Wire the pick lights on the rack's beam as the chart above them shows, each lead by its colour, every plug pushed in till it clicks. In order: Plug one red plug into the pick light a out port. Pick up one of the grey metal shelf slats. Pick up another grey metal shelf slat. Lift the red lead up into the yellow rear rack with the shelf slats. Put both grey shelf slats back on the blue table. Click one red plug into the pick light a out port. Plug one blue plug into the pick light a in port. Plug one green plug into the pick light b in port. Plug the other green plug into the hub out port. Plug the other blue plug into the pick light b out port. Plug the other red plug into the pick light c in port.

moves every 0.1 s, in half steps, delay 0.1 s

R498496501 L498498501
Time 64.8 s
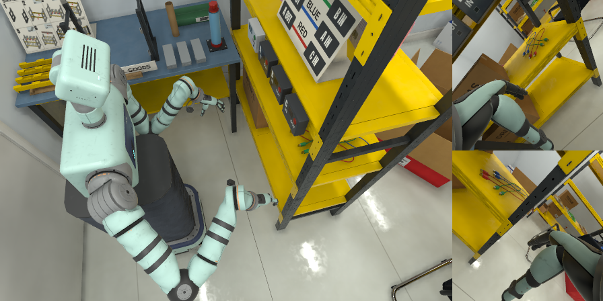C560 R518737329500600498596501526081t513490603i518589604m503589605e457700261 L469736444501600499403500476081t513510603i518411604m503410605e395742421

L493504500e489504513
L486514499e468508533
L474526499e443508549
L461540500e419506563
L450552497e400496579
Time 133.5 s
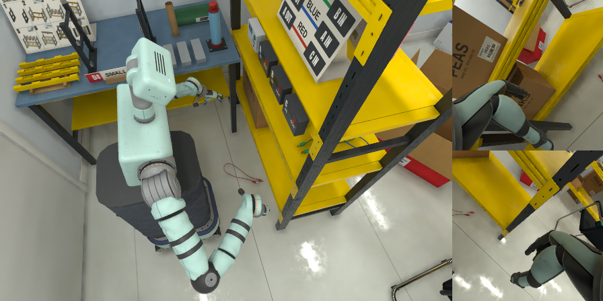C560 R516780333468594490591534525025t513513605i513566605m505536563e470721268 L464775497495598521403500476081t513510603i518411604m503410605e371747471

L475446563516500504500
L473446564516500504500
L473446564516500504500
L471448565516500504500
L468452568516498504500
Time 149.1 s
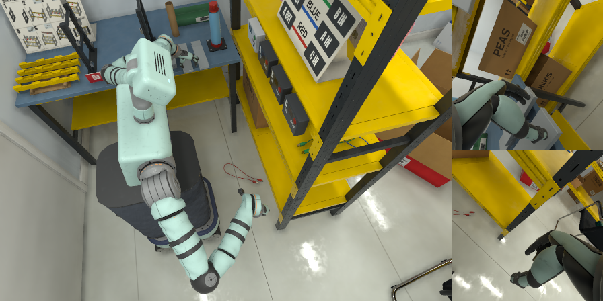C560 R516780333468594490591533525025t513513605i513566605m505536563e470722268 L436740528494597524403500476057t513495605i518425605m504426605e348714485

L578514439t500494500i500505500m500503500
L573516439t500499500i500501500m500501500
L566518443
L558524445m500499500e562526531
L557530446
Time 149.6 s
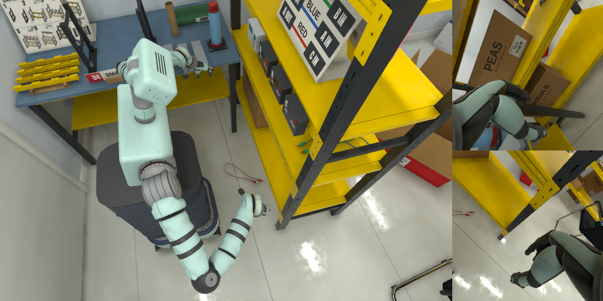C560 R516780333468594490591533525025t513513605i513566605m505536563e470721268 L456745512494597524403500476053t513493604i518427606m504428605e363717498

L558536448
L552538454
L541534460
L530526468
L518518480
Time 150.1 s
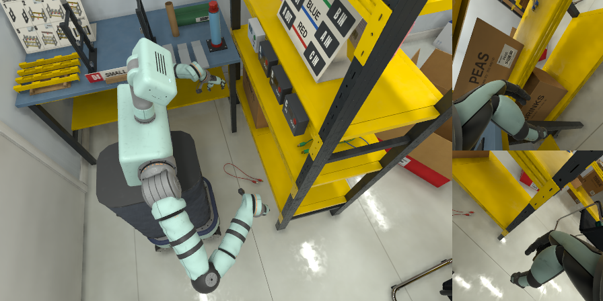C560 R516780333468594490591534525025t513513605i513566605m505536563e470721268 L471755499494597524403500476055t513495604i518427605m504427605e381727502

L507508489
hold
hold
L498498501
hold
Rt500498500i500504501m500500503
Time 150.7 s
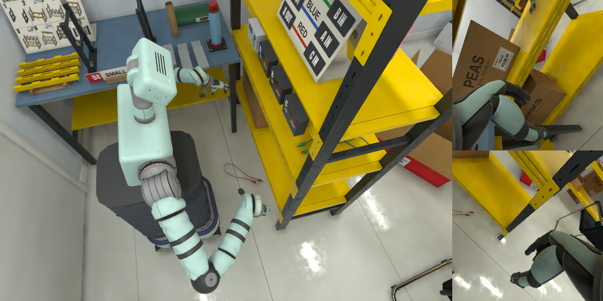C560 R516780333468594490591534525025t513513605i513566605m505536563e470721268 L474758496494597524403500476055t513495604i518427605m504427605e384730501

Rt500490500i501511501m499504518
Rt500482500i504518500m499523536
Rt500480499i504517499m499544537
Rt500486497i502510498m500544522
Rt500493498i502505498m499530506
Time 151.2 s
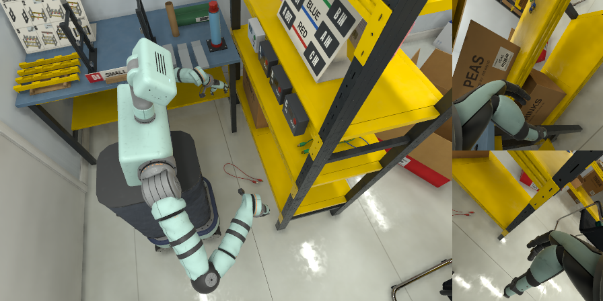C560 R516780333468594490591534525070t513494604i517586605m504566604e470721268 L474758496495597524403500476055t513495604i518427605m504427605e384730501

Ri501503499m500516500
hold
hold
hold
R499500503503498501500
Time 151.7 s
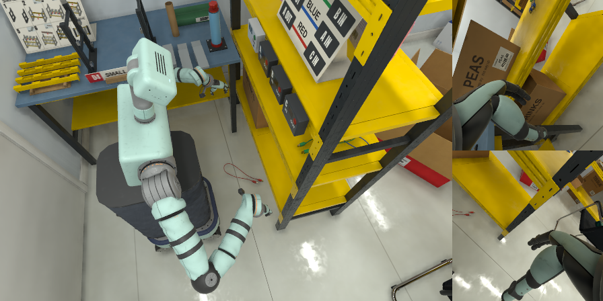C560 R516780333468594490591533525081t513489603i518590604m504590605e470721268 L474758496495597524403500476055t513495604i518427605m504427605e384730501

R499504510509496499500e500500500
R501510518514494496500
R503514526520492495500e491508501
R505514532527488491500
R509514536533484485500e483512498
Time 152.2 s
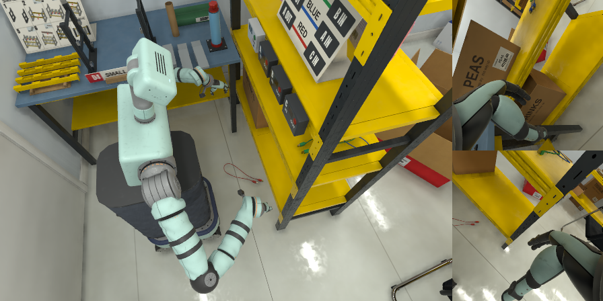C560 R517783338471596501590527535081t513489603i518589604m504590605e469722268 L474758496495597524403500476055t513495604i518427605m504427605e384730501

R513514539536484479500
R516510539538484473500e477518500
R520504535538482466500
R521498527539484459500
R519492521539488452500
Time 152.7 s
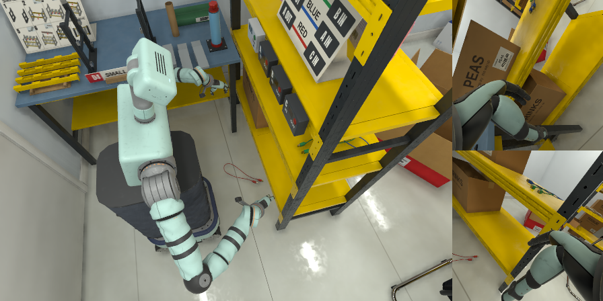C560 R523786350492595530584490553081t513489603i518589604m504590605e464727268 L474758496495597524403500476055t513495604i518427605m504427605e384730501

R518486511536490447500
R513480502531494442500
R508476493527498443500
R502474483523502445500e471514503
R496474477521504448500
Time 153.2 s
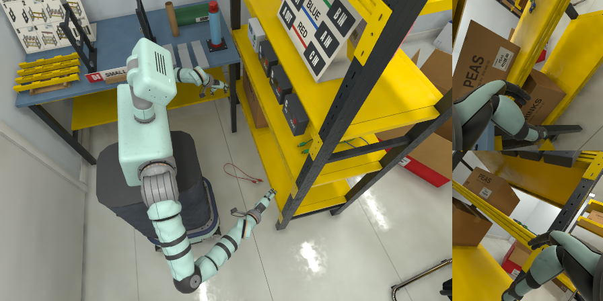C560 R529781353533576556561437548081t513489603i518589604m504590605e455732268 L474758496495597524403500476055t513495604i518427605m504427605e384730501

R492474475518508452500e476512502
R489478474515508459500
R490482476513508467500e483510503
R491484480510508473500
R491488484506506483500e490504503
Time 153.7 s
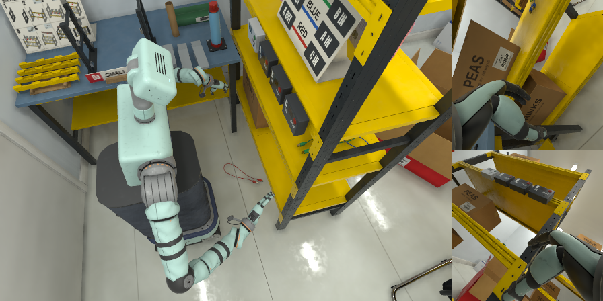C560 R528773346562548562534412534081t513489603i518589604m504590605e448734269 L474758496495597524403500476055t513495604i518427605m504427605e384730501

R492492491504504491500
hold
hold
R500496500
hold
hold
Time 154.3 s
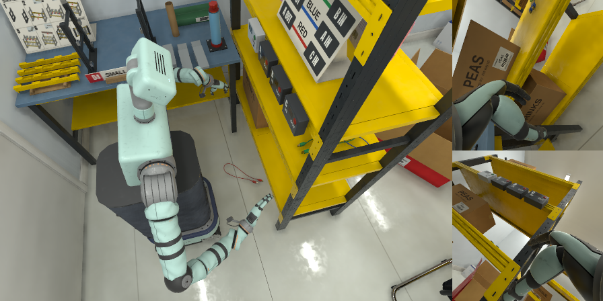C560 R528772344566543561530410531081t513489603i518589604m504590605e446735269 L474758496495597524403500476055t513495604i518427605m504427605e384730501

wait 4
L500498496
L505504488496504498500e503510494
L511510480494512497500
L519514468488518495500
L526518457484522493500e510518489
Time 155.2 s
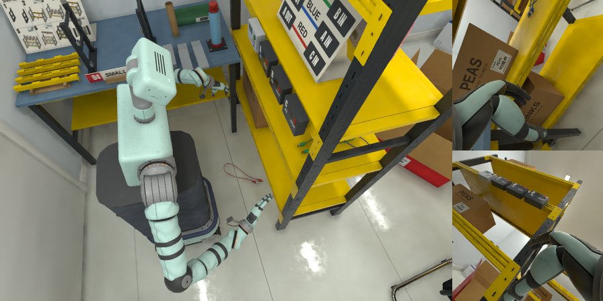C560 R527772344566543561530410531081t513489603i518589604m504590605e446735269 L476760493497598522402501480055t513495604i518427605m504427605e384731500

L532520444482528489500
L540518433479532484500
L545514423478536478500
L551510412476538470500
L554502406474540464500
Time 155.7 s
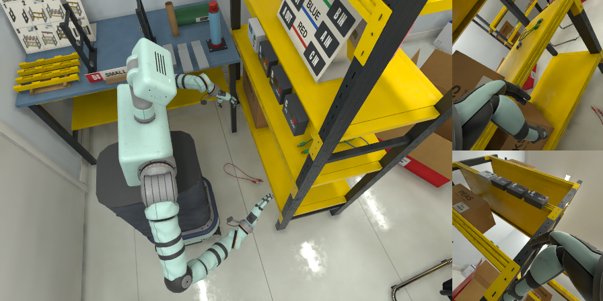C560 R528772344566543561530410531081t513489603i518589604m504590605e446735269 L487766476512599503401512507055t513495604i518427605m504427605e388737496

L555492403478538458500
L556482402478534450500e523536468
L556472402477528441500
L553462409479520436500
L549452418481510435500e534528466
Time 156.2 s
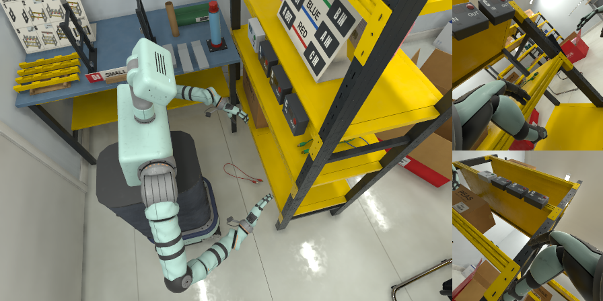C560 R528772344566543561530410531081t513489603i518589604m504590605e446735269 L504763447548584474422554531055t513495604i518427605m504427605e395746489

L544448428482500434500
L537448441485488435500e538528462
L529450455485478439500e540526461
L523456468486466444500e542522461
L515464478486458452500e544520460
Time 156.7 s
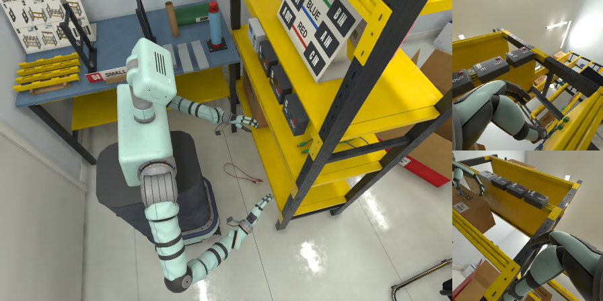C560 R527772344566543561530410531081t513489603i518589604m504590605e446735269 L516748429587537468467593518055t513495604i518427605m504427605e405754478

L506478487486454464500e540518458
L499492494485450474500e539516456
L492504498486446485500e539512456
L488516500488446495500e538510457
L483526498488450503500e536508458
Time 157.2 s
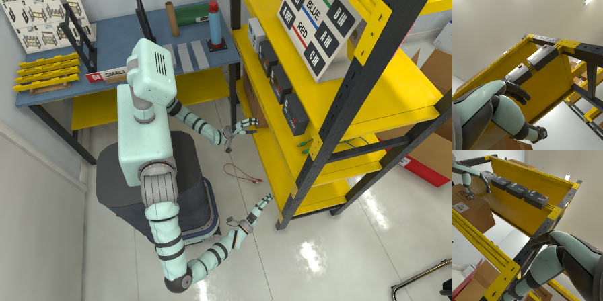C560 R528772344566543561530410531081t513489603i518589604m504590605e446735269 L517743427599506509494600498055t513495604i518427605m504427605e416758467

L479536496487454510500e532506460
L476542495487458517500e531504461
L475544494489462520500e527502463
L473544490490468522500e525500467
L475542489490474522500e522500471
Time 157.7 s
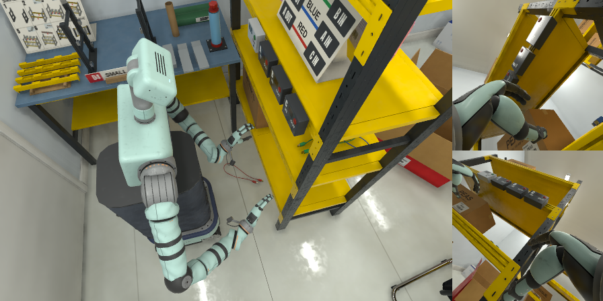C560 R528772344566543561530410531081t513489603i518589604m504590605e446735269 L510754427586519548488598484055t513495604i518427605m504427605e424759457

L477540488493478523500e519500473
L479536487493482520500e515500478
L482528489494488517500e512498481
L486520492495492515500e509498488
L490512494496494509500
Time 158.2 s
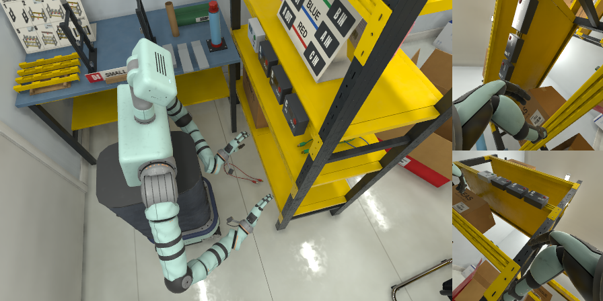C560 R528772344566543561530410531081t513489603i518589604m504590605e446735269 L504766424570537561473593474055t513495604i518427605m504427605e429759450

L494506497496496505500e506500494
L496500500
L498498501500500500500
hold
hold
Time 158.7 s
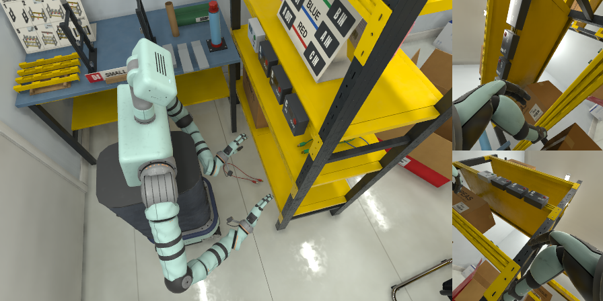C560 R528772344566543561530410531081t513489603i518589604m504590605e446735269 L503768423566542562470591471055t513495604i518427605m504427605e429759449

hold
hold
L498496504
hold
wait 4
B501500505
